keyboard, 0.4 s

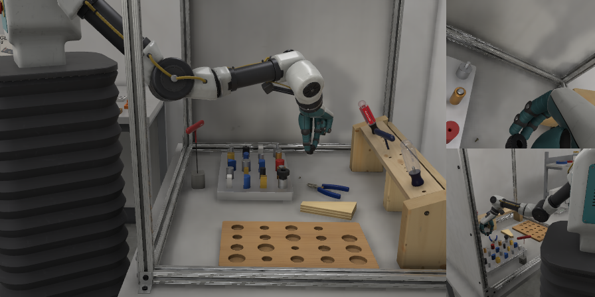R 226 430 1306, 1 100 2, 43 -2 90, 19, tips 15 29 124, 24 62 125, 6 64 125, -10 43 56, -22 42 51. Base. Camera 1315, 0 32 95, 100 1 0

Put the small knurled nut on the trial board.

> a3 r2 x15 B -48 6 10.6
